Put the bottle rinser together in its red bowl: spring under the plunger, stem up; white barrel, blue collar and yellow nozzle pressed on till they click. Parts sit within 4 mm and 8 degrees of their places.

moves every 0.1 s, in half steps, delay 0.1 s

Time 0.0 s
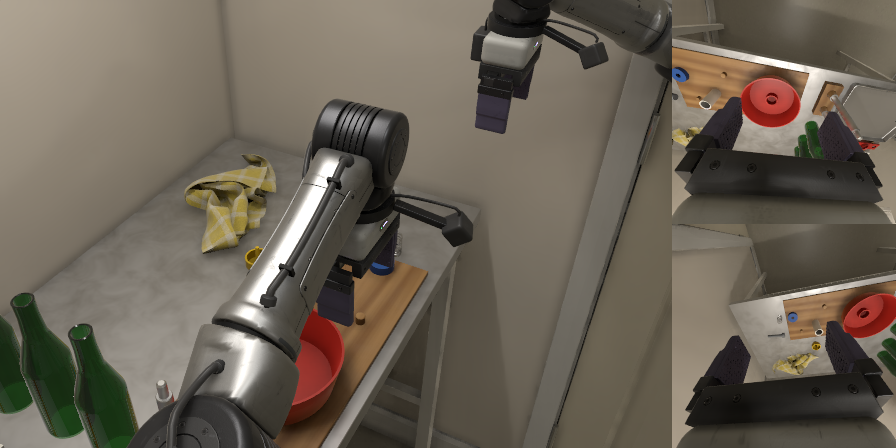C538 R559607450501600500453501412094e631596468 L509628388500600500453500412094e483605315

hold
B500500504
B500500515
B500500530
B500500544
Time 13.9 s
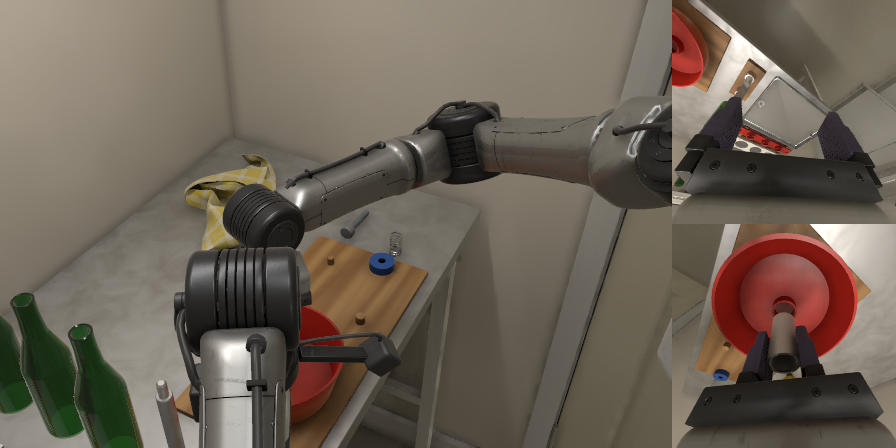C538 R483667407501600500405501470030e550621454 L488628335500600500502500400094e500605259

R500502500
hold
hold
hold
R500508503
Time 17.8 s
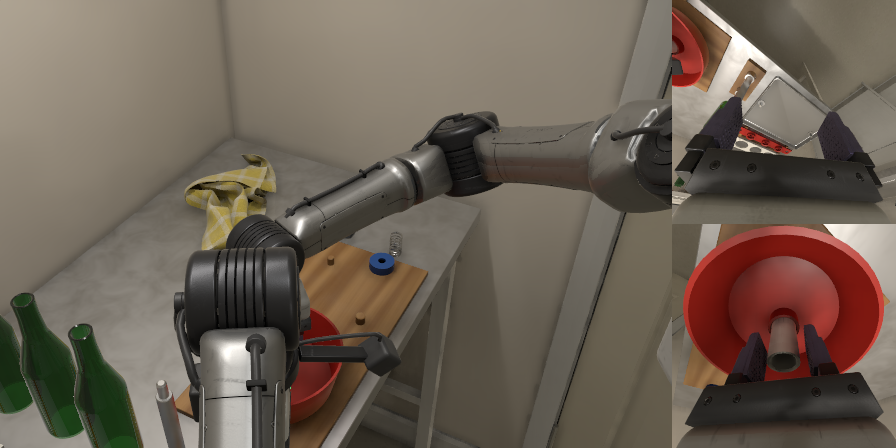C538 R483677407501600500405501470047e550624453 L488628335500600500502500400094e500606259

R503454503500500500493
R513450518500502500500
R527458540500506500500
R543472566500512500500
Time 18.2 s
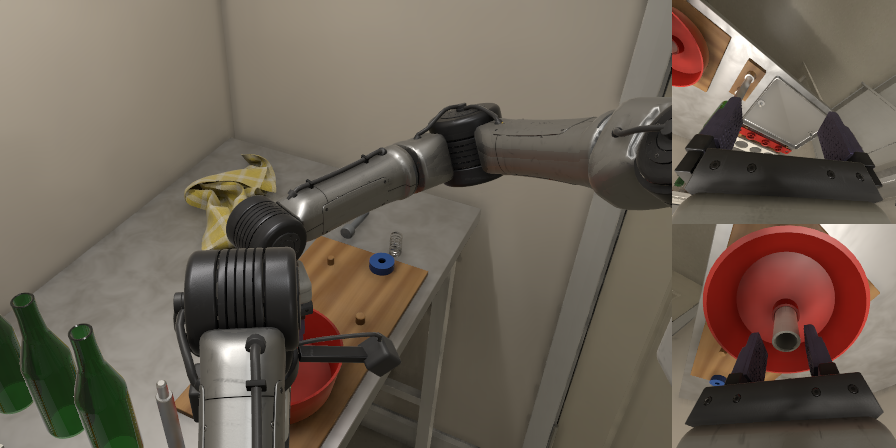C538 R485668410501600500404501471047e554619457 L488627335500600500502500400094e500606259

R555484582500516500500
R558496590499518498500
R560504591499522498500
R558506590500524500500
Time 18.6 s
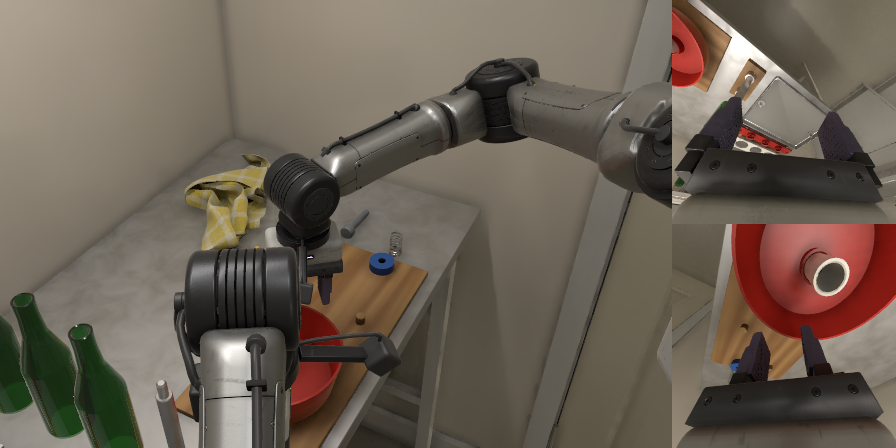C538 R497665428501600499401501484040e569603468 L488628335500600501502501400094e500606259

R554504588500526500500
R555504589500526500500
R558506590500524500500
R561508590500524500500
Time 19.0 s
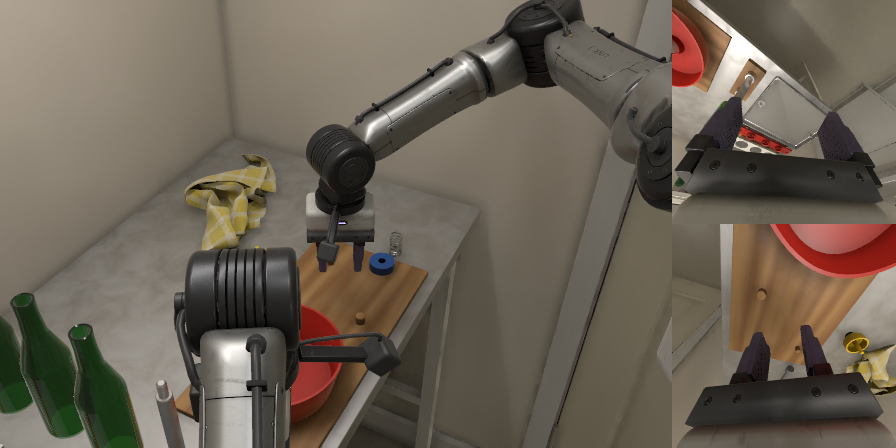C538 R509667448501600499400501503040e580583472 L488627335500600501502501400094e500606259

R558512590500522500500
R558514587500520500500
R559516584500516500500
R553520578500510500500
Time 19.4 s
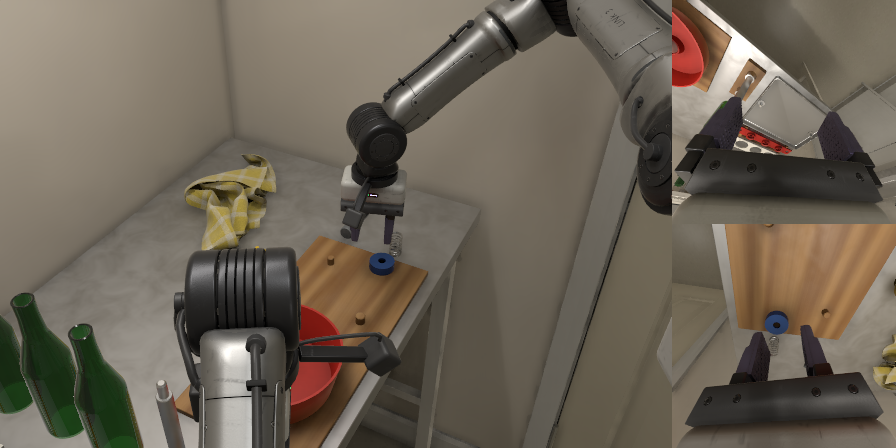C538 R520669464500600499402501517040e583571472 L488628335500600501502501400094e500606259

R544524567
R527524540
R510520515
R503516500
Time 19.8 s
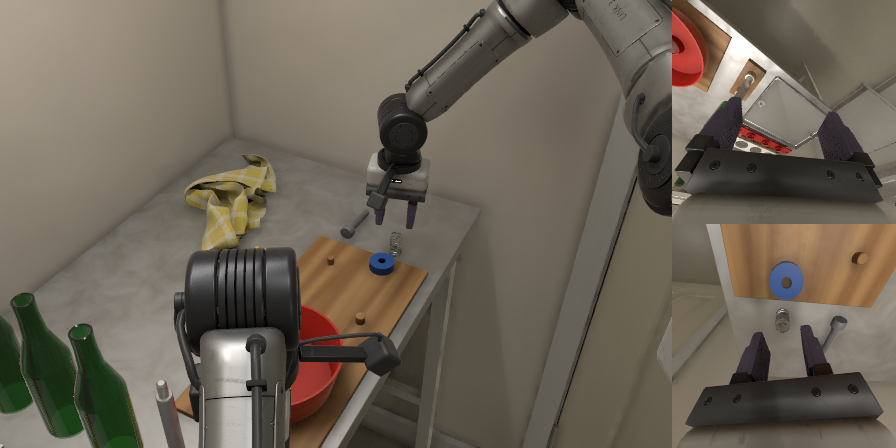C538 R530674479500600499402500522040e584568471 L488628335500600501502501400094e500606259

R502510499
hold
hold
hold
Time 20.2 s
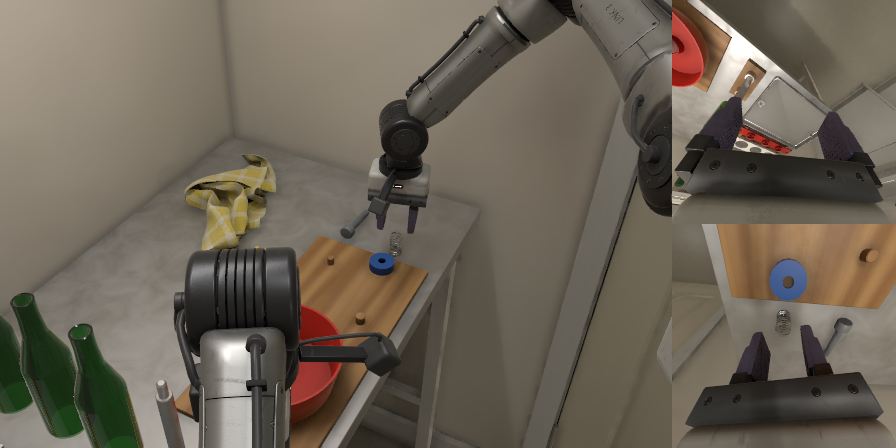C538 R530676479500600499402501522040e584569471 L488628335500600500502500400094e500606259

R500512500
R500526500
R500534500
R500532500
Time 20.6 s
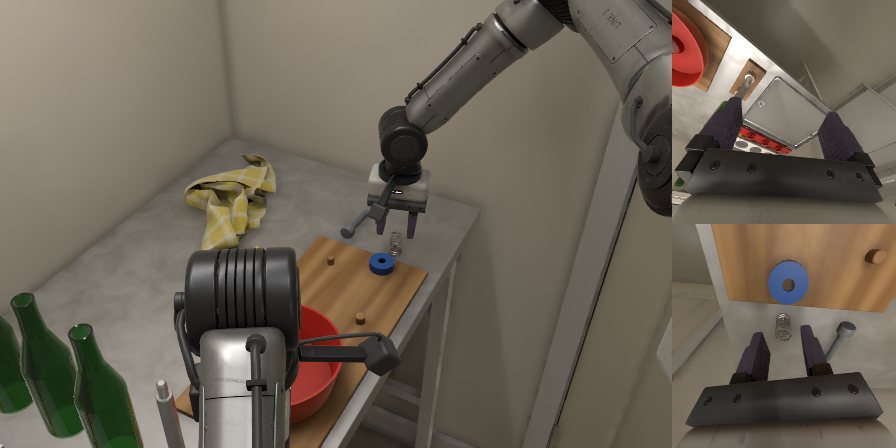C538 R530681479500600499402501522040e583573472 L488628335500600500502500400094e500606259

R499526498
R499518498
hold
R500502500500502500500
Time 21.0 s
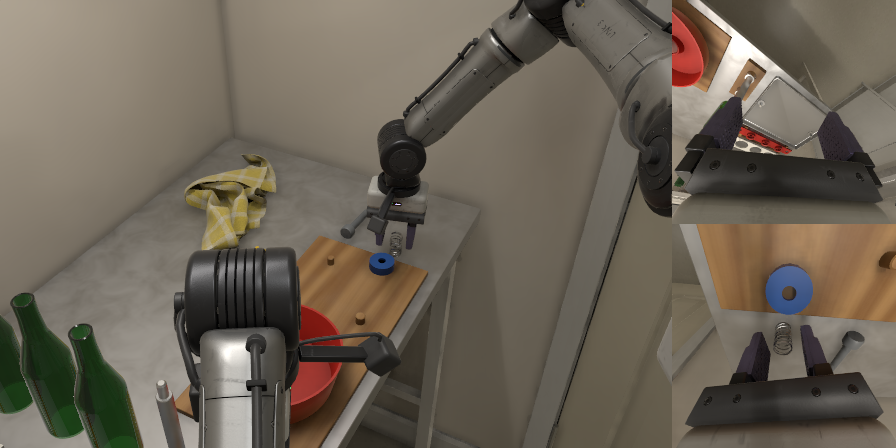C538 R530685478500600499402501522040e582577472 L488628335500600500502500400094e500606259

R500500500500502500460
R500500500
hold
hold
hold
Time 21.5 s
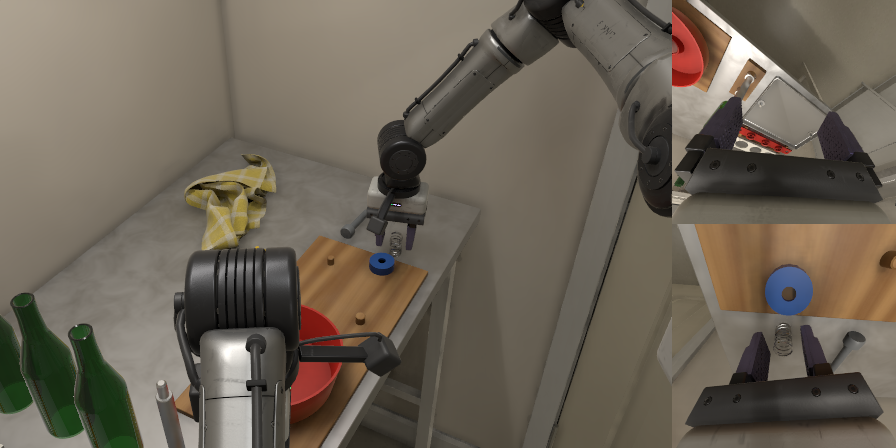C538 R530685478500600499403501522039e582577472 L488628335500600501502500400094e500606259

hold
hold
hold
R500498500
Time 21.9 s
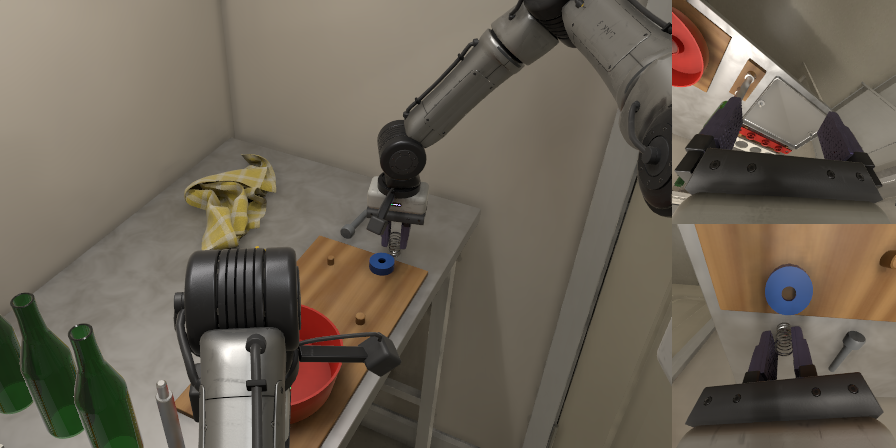C538 R530685478500600499403501522020e582577472 L488628335500600500502500400094e500606259

R500490500
R503478500
R503464500
R500456500
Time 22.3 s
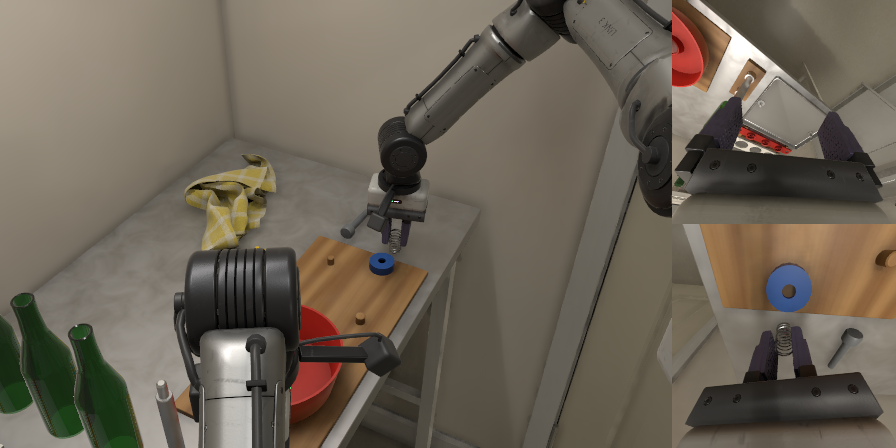C538 R530682478500600499403501522020e583574472 L488628335500600500502500400094e500606259

R498462501
R501474502
R502488499
hold
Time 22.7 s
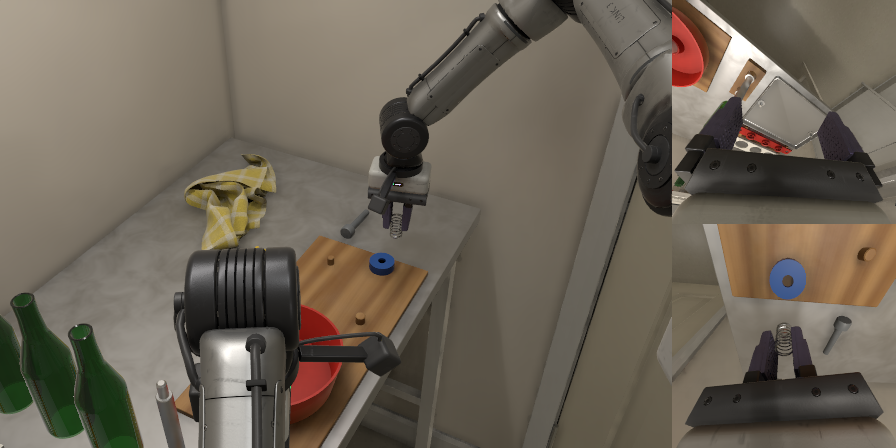C538 R530674479500600499403501522020e584567471 L488628335500600501502501400094e500606259

hold
hold
R487486479
R471472454
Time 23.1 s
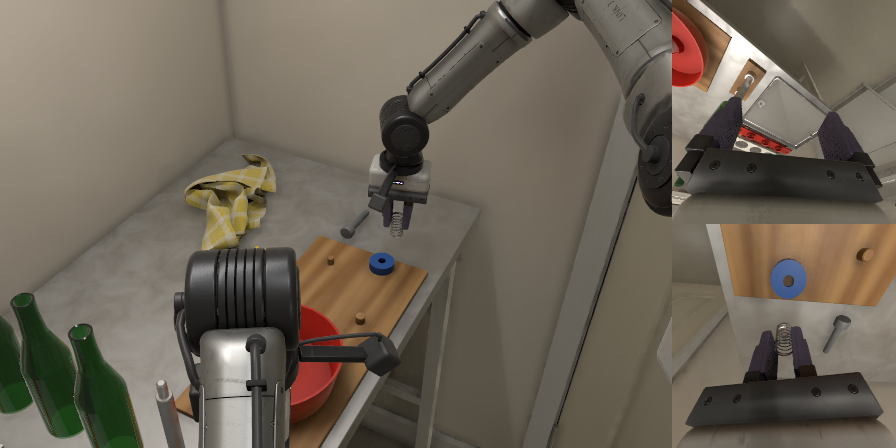C538 R529673477500600499403501522020e584567471 L488628335500600501502501400094e500606259

R457466434
R449466422
R444468416
R441470416
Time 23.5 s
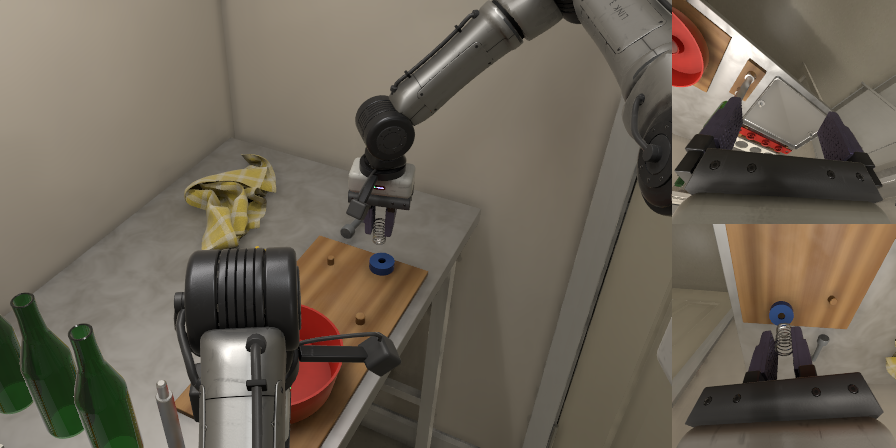C538 R519665461500600499403501522020e583570471 L488628335500600500502500400094e500606259

R441474416
R443474415
R444476413
R446478412e454596486
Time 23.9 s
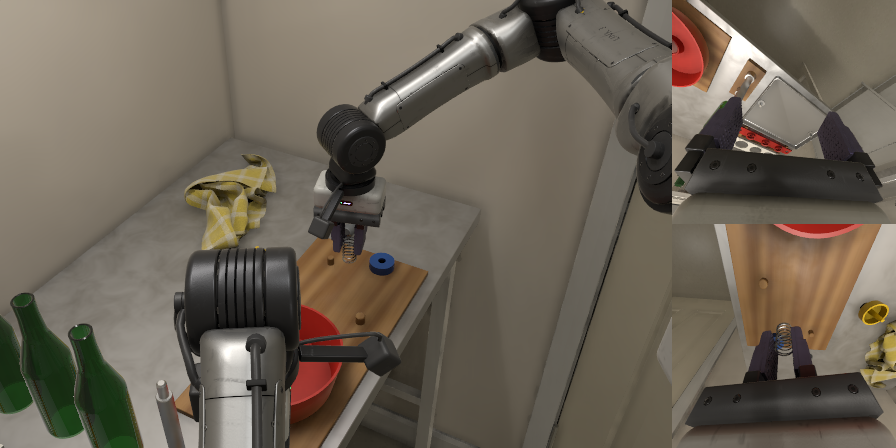C538 R506660442500600499403501522020e578587471 L488628335500600500502500400094e500606259

R445480411
R443482412
R443486412
R442488413
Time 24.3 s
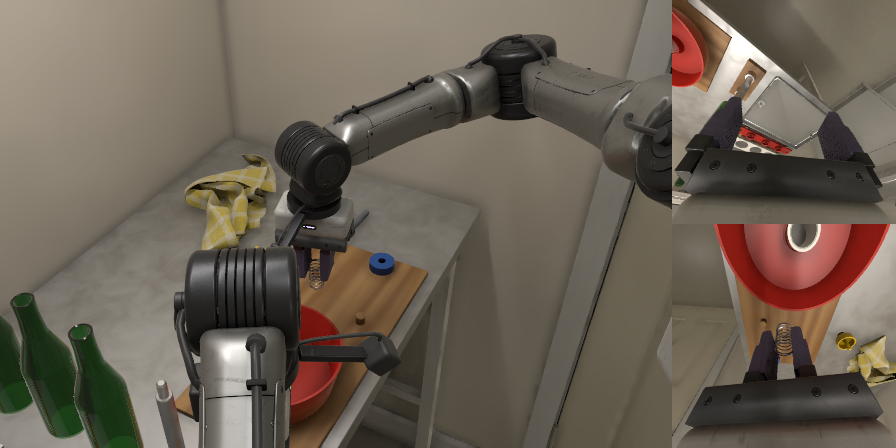C538 R494656423500600499403501522020e564608465 L488628335500600500502500400094e500605259

R442494420
R449498431
R468508456
R486516480
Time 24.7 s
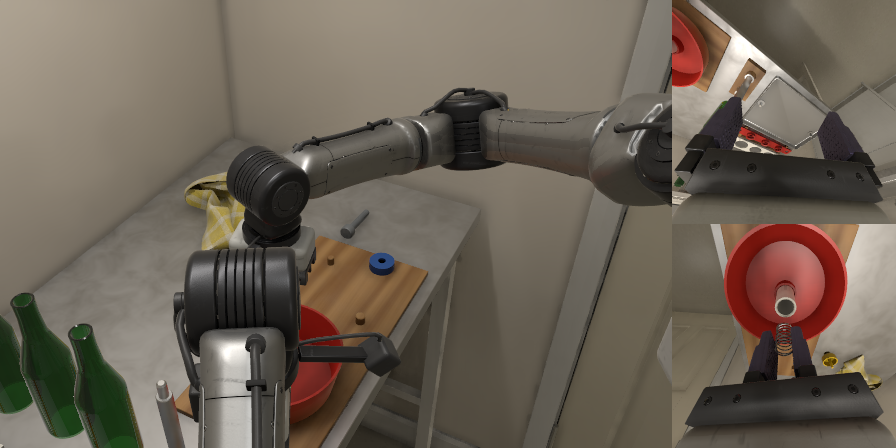C538 R483655408501600499403501522020e550619455 L488627335500600500502500400094e500605259

R496516495
R499510498
hold
R500502500
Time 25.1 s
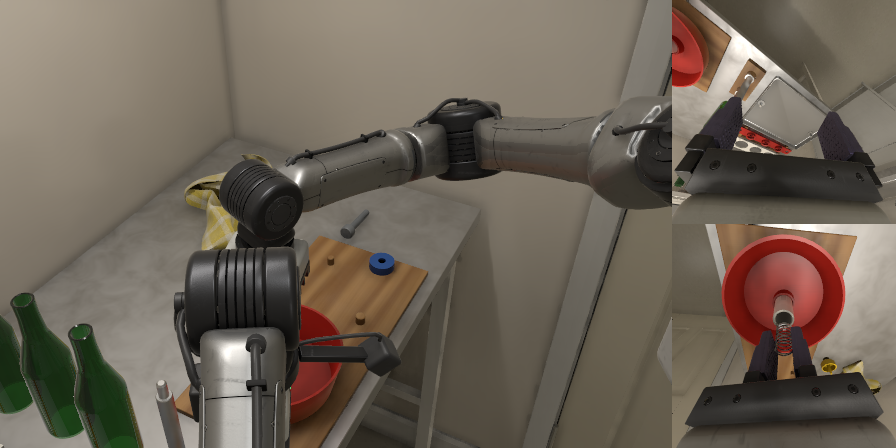C538 R483658407500600499403501522020e549620454 L488628335500600500502500400094e500605259

hold
hold
R500510500
R500520500
R500522497
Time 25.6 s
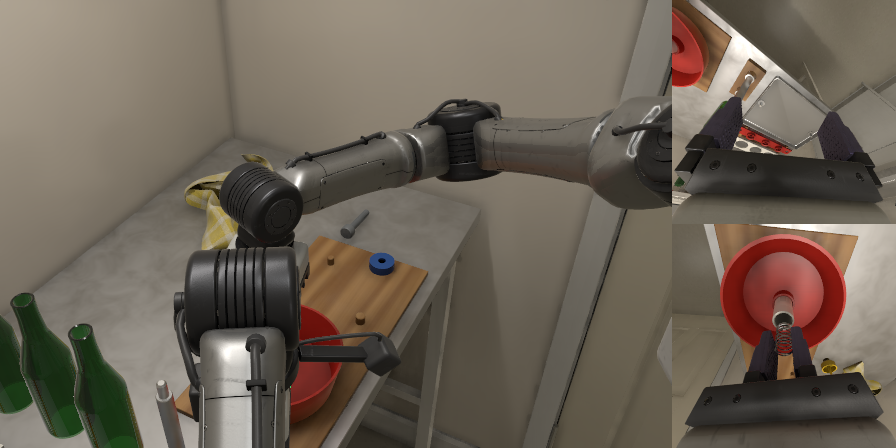C538 R483660407501600499403501522020e550621454 L488628335500600501502501400094e500605259

R499516498
R500514500
R500514500
R500520500
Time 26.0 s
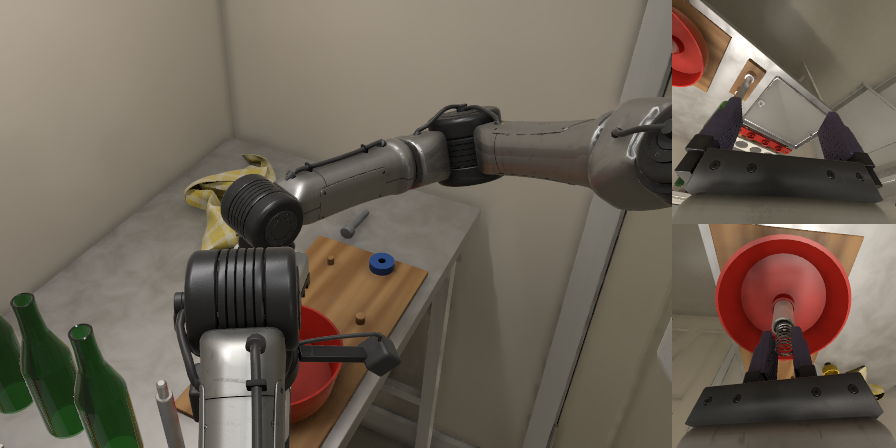C538 R483662407500600499403501522020e550622454 L488627335500600501502501400094e500605259

R502530499
R502536499
R504538502
R504524502
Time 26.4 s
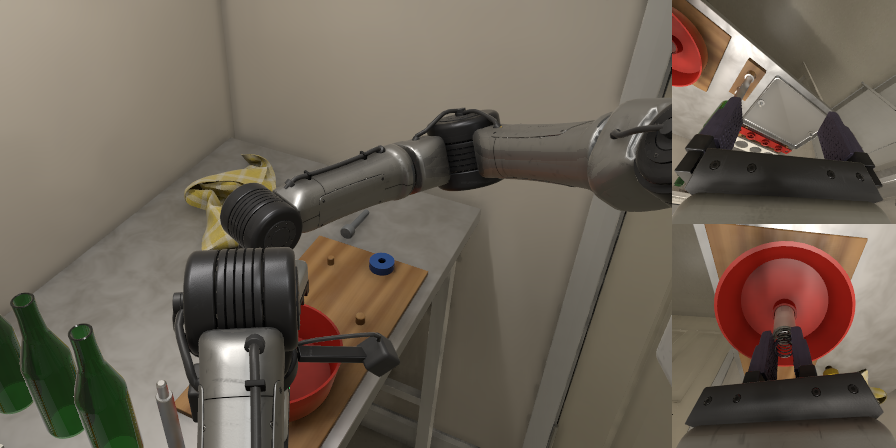C538 R483668407501600499403501522020e550624453 L488628335500600500502500400094e500606259

hold
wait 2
R498500501500500500514
R498500501500500500513
R500500500
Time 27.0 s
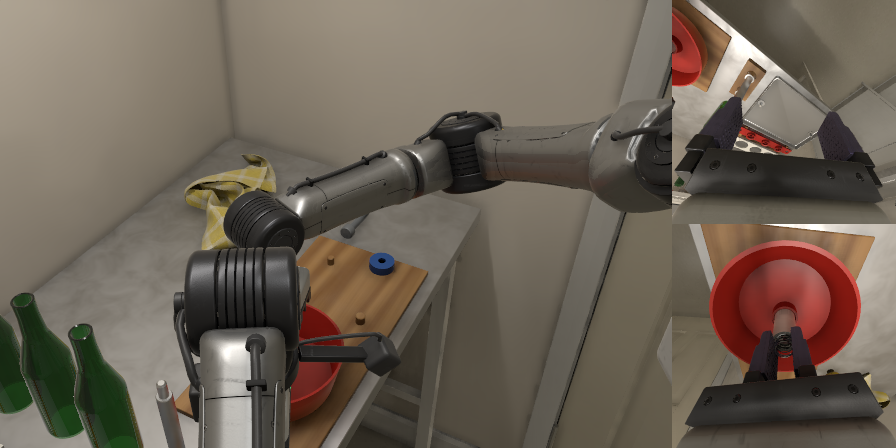C538 R483668407500600498403501522020e551624453 L488627335500600500502500400094e500605259

hold
hold
hold
hold
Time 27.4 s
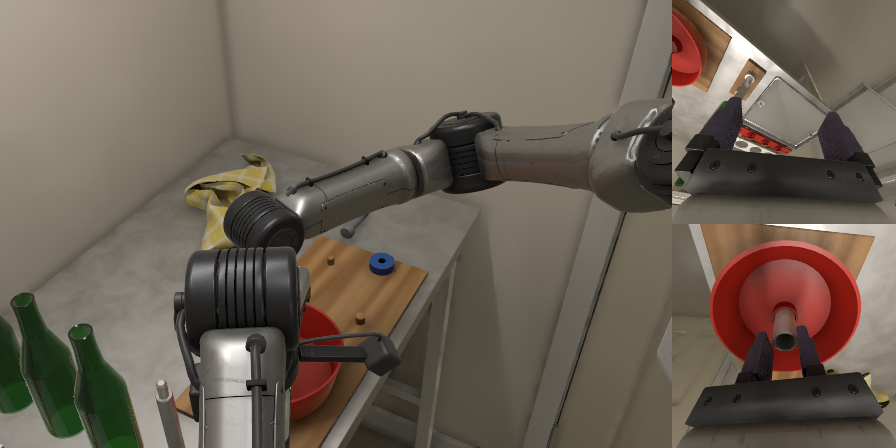C538 R483668407500600499403501522033e551624453 L488627335500600501502500400094e500605259

hold
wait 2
R504492517500494500504
R511484535500486500500
R518484548500476500500
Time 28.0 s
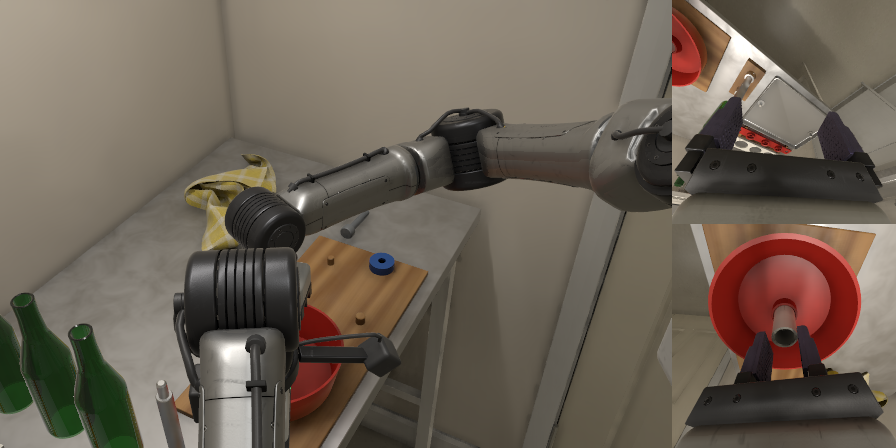C538 R484666410500600499402501517033e553622455 L488627335500600501502501400094e500605259

R520490554500468500500
R520498551500462500497
R519500550502460499500
R515502545502462499500
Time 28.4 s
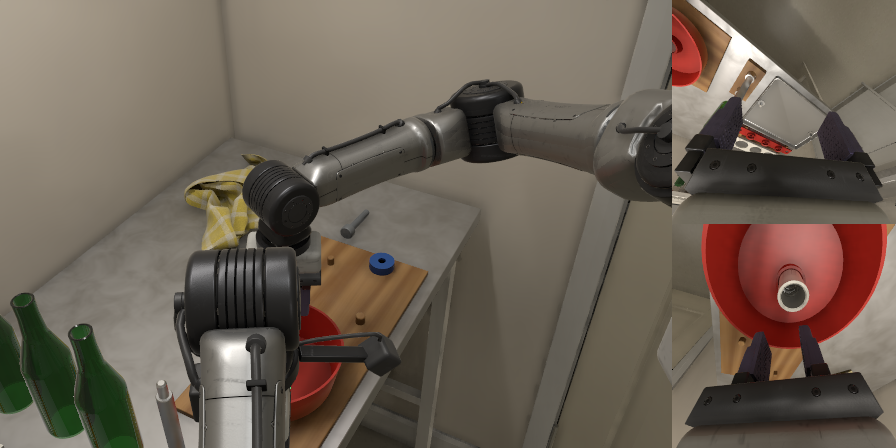C538 R488665422501600499400501490037e559614461 L488628335500600501502501400094e500606259

R514504544500462500500
R514504544500462500500
R512502542500462500500
R514502538500462500500
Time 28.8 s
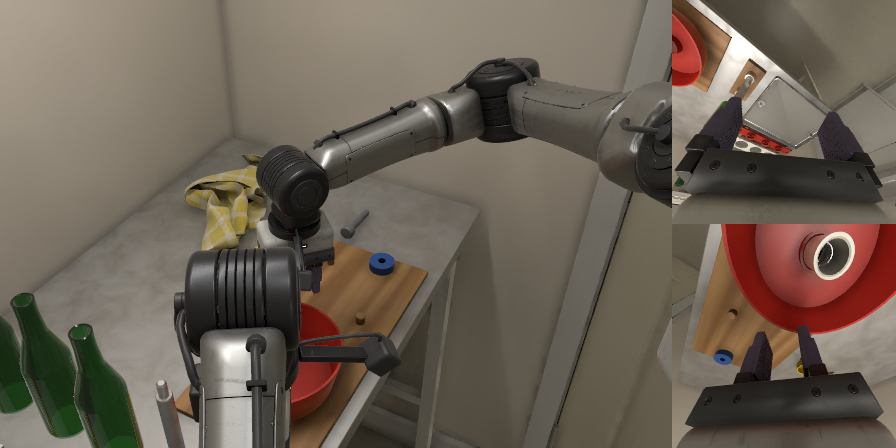C538 R491666431501600499407501462034e564609465 L488628335500600501502501400094e500605259

R513504536500462500500
R513504536500462500500
R511504535500462500500
R513502536500462500500
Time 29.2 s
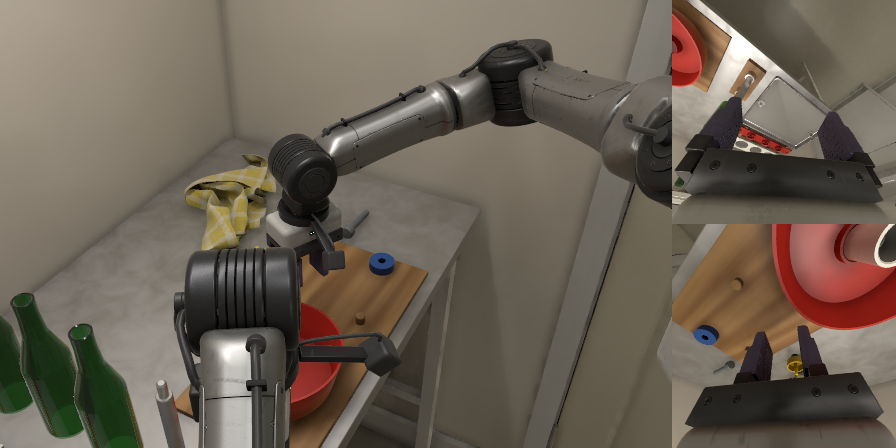C538 R494667439501600500422501437034e568603467 L488628335500600501502501400094e500605259

R511502535500462500500
R511502535500462500500
R513504534500462500500
R512504532500462500500
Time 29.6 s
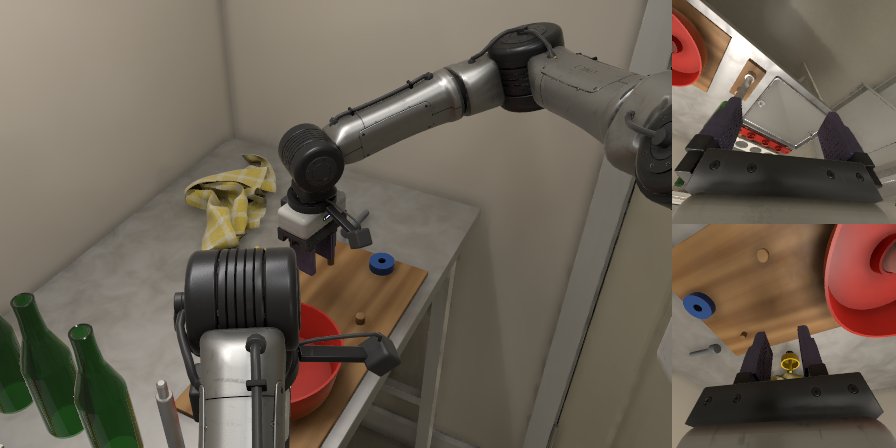C538 R497667447501600500444501417034e572599469 L488628335500600501502501400094e500605259

R512504532500462500500
R512504532500462500500
R513506534500462500500
R510506533500462500500
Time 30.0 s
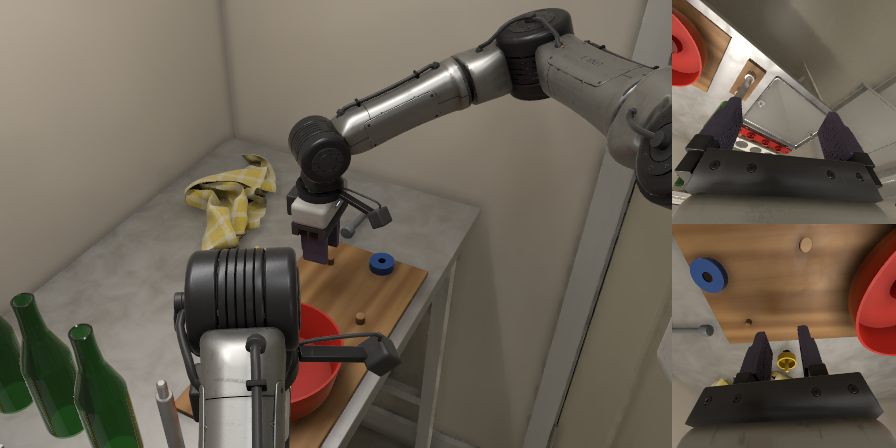C538 R499668454501600500470500405034e574595470 L488628335500600501502501400094e500605259

R512504532500462500500
R512504532500462500500
R510504533500462500500
R510506533500462500500
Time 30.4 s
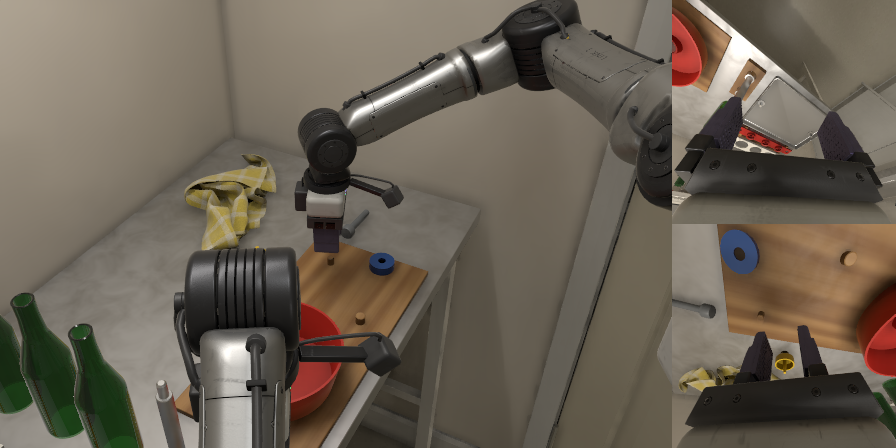C538 R502670462501600500499500400034e576592471 L488628335500600501502501400094e500605259

R512504532501462502500
R513504534501462502500
R514506535502462499500
R513506534500462500500
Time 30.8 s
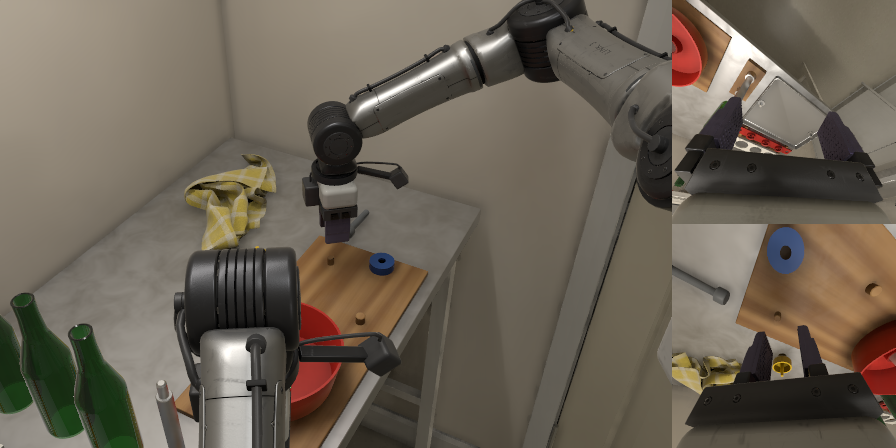C538 R504671469501600501528501404034e577589471 L488628335500600501502501400094e500605259

R514504535500462500500
R514504538500462500500
R513506539500462500500
R514508541500462500500
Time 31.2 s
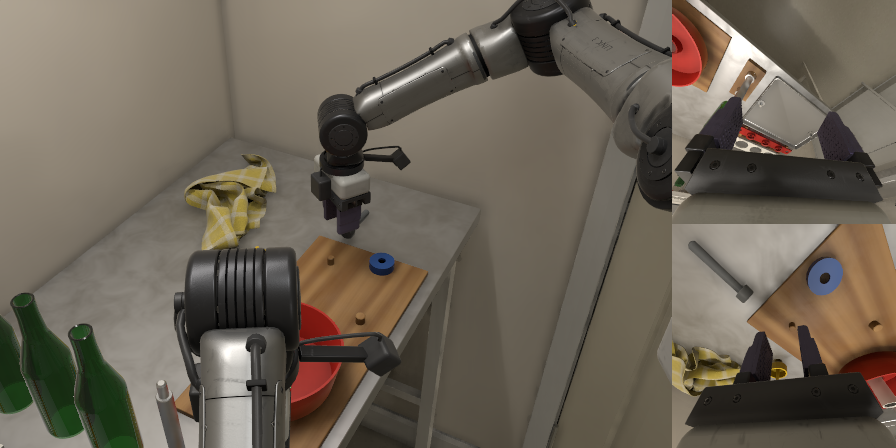C538 R507672477500600501554500416034e579587472 L488628335500600501502501400094e500605259

R515508542500460500500
R518508545500460500500
R518508548502462499500
R520510554502462499500
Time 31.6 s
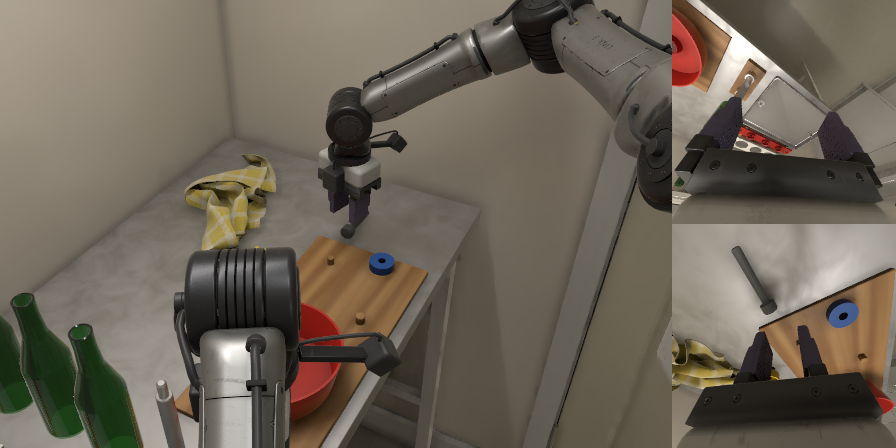C538 R511674487500600501576500435034e579586472 L488628335500600501502501400094e500605259

R522514560500464500500
R526520570501476502500
R525526573501488502500
R517526551
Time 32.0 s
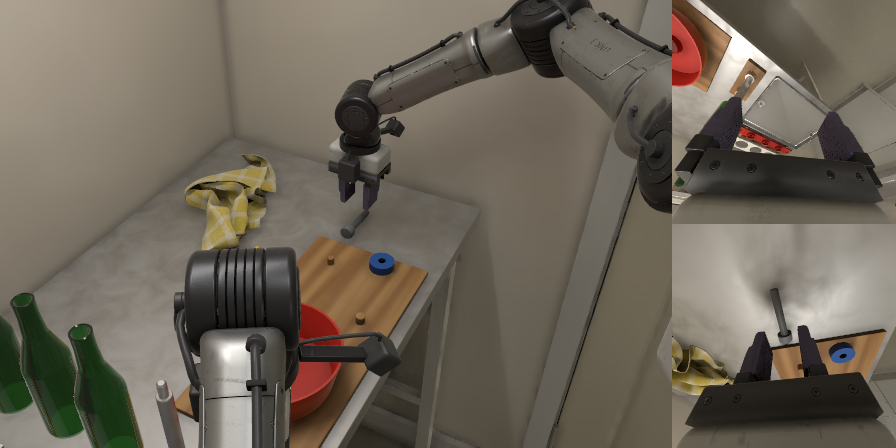C538 R516678502500600501587501451034e579589471 L488628335500600501502501400094e500605259

R507524523
R501516507
R498508501
hold
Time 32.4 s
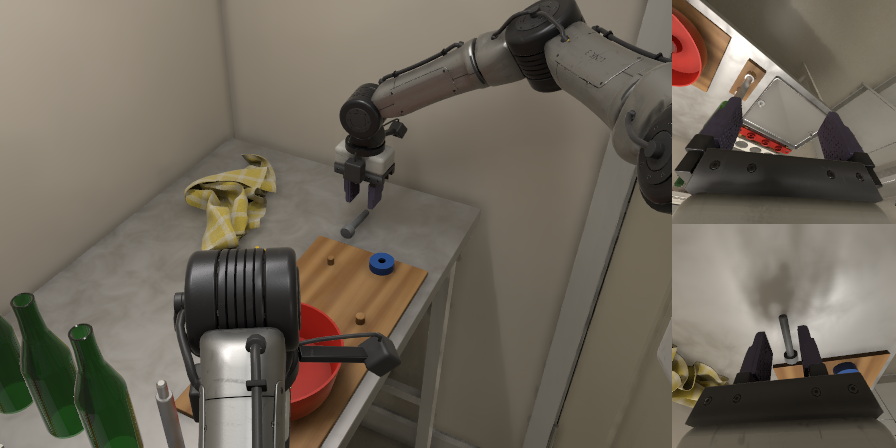C538 R517682505500600501587501451034e578592471 L488628335500600500502500400094e500605259

R500500500
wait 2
R500512500
R501524502
R501534502
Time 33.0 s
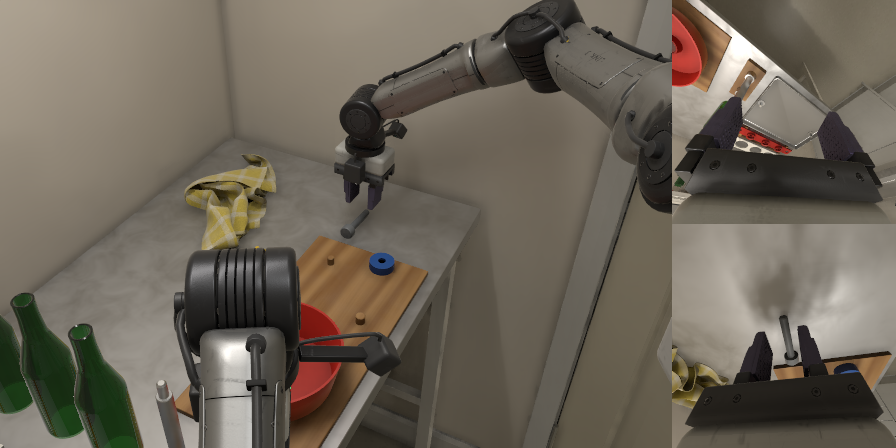C538 R517683505500600501587501451034e577595471 L488628335500600501502501400094e500605259

R500534500
R499528498
R499518498
R500508500
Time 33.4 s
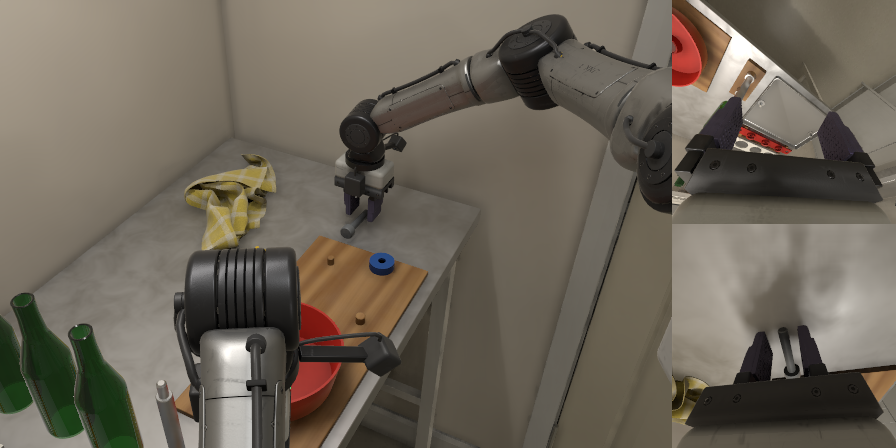C538 R517690505500600501587501451034e576600470 L488628335500600500502500400094e500605259

hold
hold
R500500500500500500466
hold
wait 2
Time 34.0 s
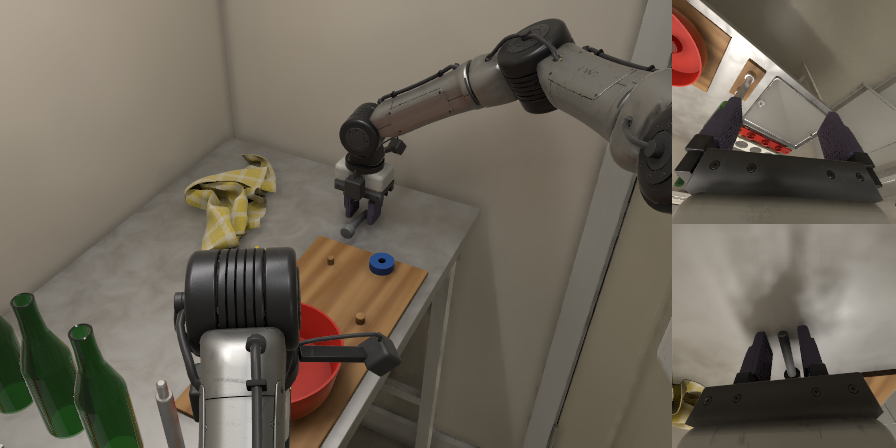C538 R517690505500600501587501451034e576600470 L488628335500600501502501400094e500605259

hold
hold
hold
hold
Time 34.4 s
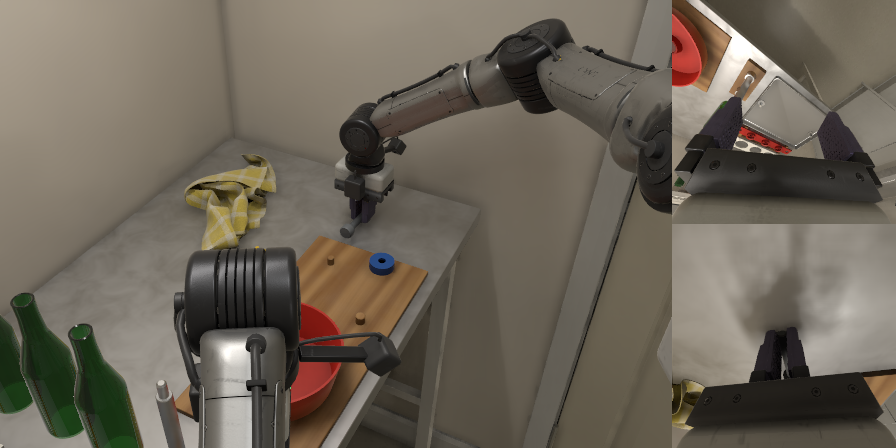C538 R517690505500600501587501451010e576600470 L488628335500600501502500400094e500605259

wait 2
R500494500
R502484499
R502470499
R501456502
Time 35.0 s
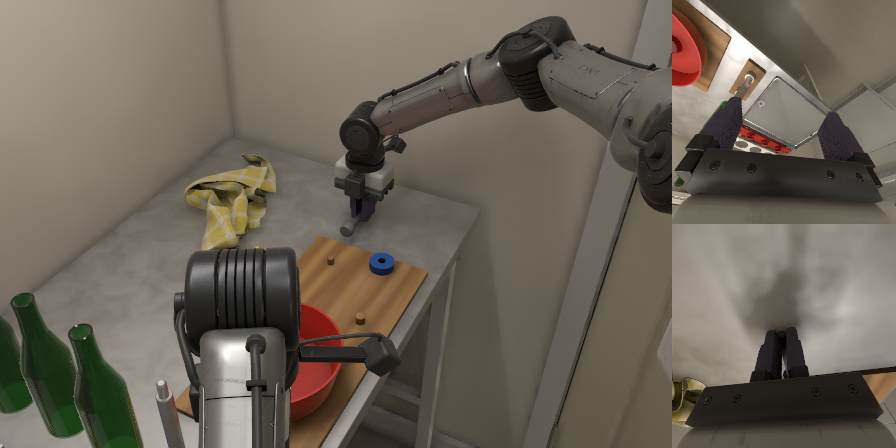C538 R517689505500600501587501451010e576598470 L488628335500600500502500400094e500605259

R500456503
R501468502
R502484499
hold
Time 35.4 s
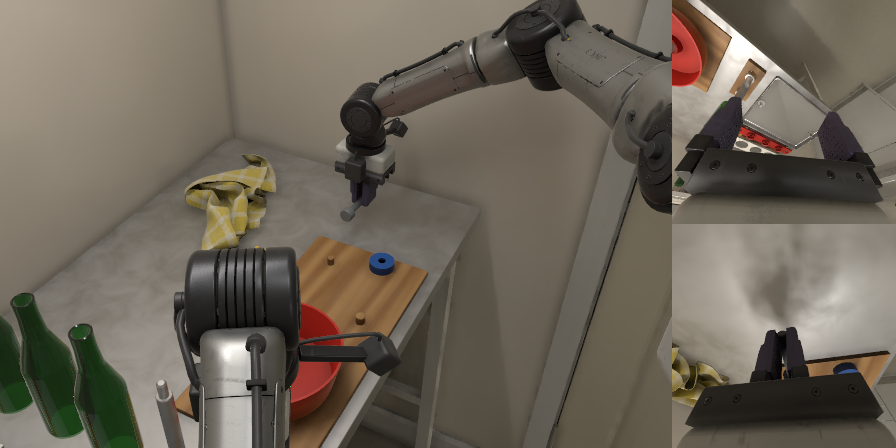C538 R517680505500600502587501451010e578591471 L488628335500600501502501400094e500605259

hold
hold
R493486480506496500500
R485470458513492502500
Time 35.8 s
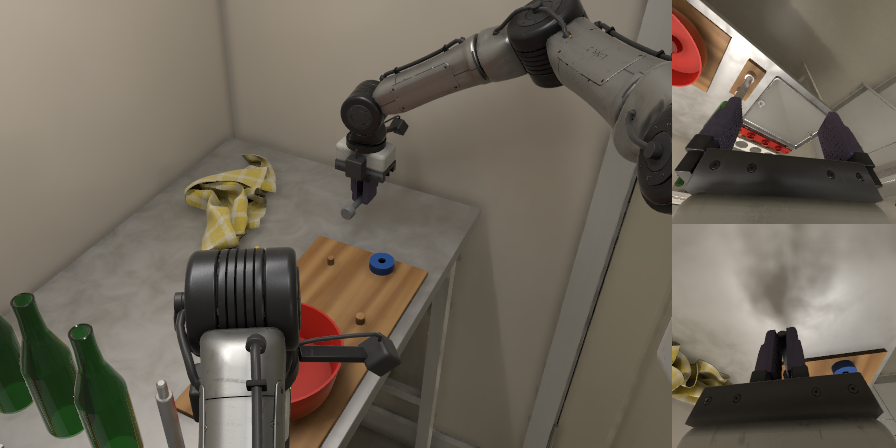C538 R517679503499600503588502452010e579589471 L488628335500600501502500400094e500606259

R479466444521488503500
R478470440527484504500
R478474440531482505500
R479476447531482505500
